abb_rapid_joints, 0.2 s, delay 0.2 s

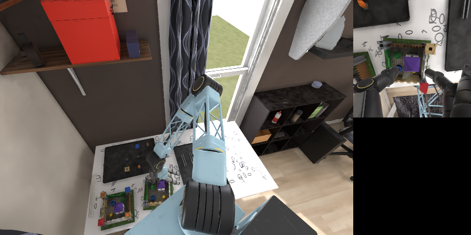R joints 48 80 37 133 57 -47 37, 421 -33 159, -2 -1 -100, -55 -83 2, 66, tips 0 -46 175, 30 124 157, 0 43 178, -30 117 163. Torso joints 791. Base. Camera 4 154 1233, 55 -43 -72, -62 -79 0
MoveAbsJ [47.8,80.4,37.4,132.8,57.2,-46.8,36.9], vmax, fine, tool0;
g_MoveTo 65.6;
Set_thumb [0.0,-45.6,175.3];
Set_index [30.3,124.4,157.4];
Set_middle [0.0,43.3,177.9];
Set_ring [-30.3,117.5,163.2];
Set_torso [790.6];
Set_base [0.0,0.0,0.0];

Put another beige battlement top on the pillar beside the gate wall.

MoveAbsJ [46.5,79.4,38.2,131.5,60.0,-45.9,35.6], vmax, fine, tool0;
g_MoveTo 66.6;
Set_thumb [0.0,-46.9,175.4];
Set_index [30.3,124.4,156.9];
Set_middle [0.0,44.6,177.9];
Set_ring [-30.3,120.5,160.2];
Set_base [0.2,0.0,0.0];
